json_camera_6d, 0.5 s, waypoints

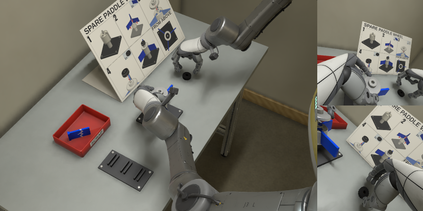R 105 -133 1535, 0 64 77, -94 -26 22, 43, tips 14 22 134, 26 80 135, 7 81 135, -11 43 71. L 0 -41 1355, 42 -13 90, 85 40 -34, 32, tips 13 -17 134, 17 -80 135, 7 -49 67, -12 -46 60. Camera 1151, 0 -63 -77
{"right": {"position": [0.105, -0.133, 1.535], "rotation": [-0.343, 0.724, -0.599, -0.939, -0.263, 0.220], "gripper": 0.043, "thumb": [0.014, 0.022, 0.134], "index": [0.026, 0.080, 0.135], "middle": [0.007, 0.081, 0.135], "ring": [-0.011, 0.043, 0.071]}, "left": {"position": [0.000, -0.041, 1.355], "rotation": [0.315, -0.907, -0.278, 0.853, 0.399, -0.336], "gripper": 0.032, "thumb": [0.013, -0.017, 0.134], "index": [0.017, -0.080, 0.135], "middle": [0.007, -0.049, 0.067], "ring": [-0.012, -0.046, 0.060]}}

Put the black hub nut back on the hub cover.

{"right": {"position": [0.107, -0.118, 1.557], "rotation": [-0.343, 0.728, -0.593, -0.939, -0.264, 0.218], "gripper": 0.028, "thumb": [0.015, 0.028, 0.134], "index": [0.026, 0.070, 0.135], "middle": [0.007, 0.071, 0.135], "ring": [-0.011, 0.043, 0.071]}, "left": {"position": [0.000, -0.029, 1.368], "rotation": [0.315, -0.908, -0.278, 0.853, 0.399, -0.336], "gripper": 0.016, "thumb": [0.013, -0.036, 0.131], "index": [0.019, -0.062, 0.132], "middle": [0.007, -0.049, 0.068], "ring": [-0.011, -0.046, 0.060]}}
